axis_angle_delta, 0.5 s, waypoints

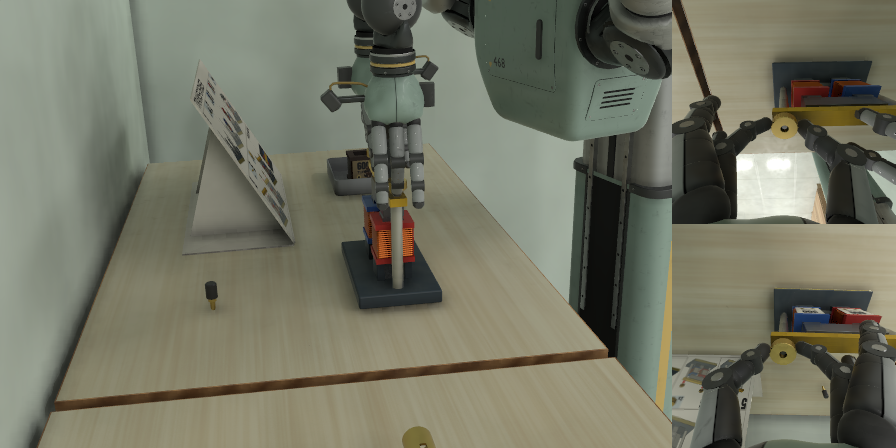R 382 -7 182, -1 0 -100, 16 99 0, 27, tips 0 -24 145, 23 88 141, 0 20 147, -23 78 145. L 429 158 183, -1 -1 -100, -35 -94 1, 28, tips 0 24 145, 23 -77 145, 0 -21 146, -23 -78 146. Base. Camera 880 1139 517, -33 -88 -34, -93 36 -5

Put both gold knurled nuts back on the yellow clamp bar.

right position: 0.1 0.0 0.0; rotation: 0.01 0.01 1.00 63.1; gripper: 3.7; thumb: 0.0 -0.4 0.0; index: 0.0 1.0 -0.7; middle: 0.0 0.4 0.0; ring: 0.0 1.7 -0.9
left position: 0.1 0.0 -0.1; rotation: 0.01 0.01 1.00 63.5; gripper: 3.3; thumb: 0.0 0.2 0.0; index: 0.0 -0.7 -0.4; middle: 0.0 -0.3 0.0; ring: 0.0 -0.8 -0.4
base: 0.0 0.0 0.0
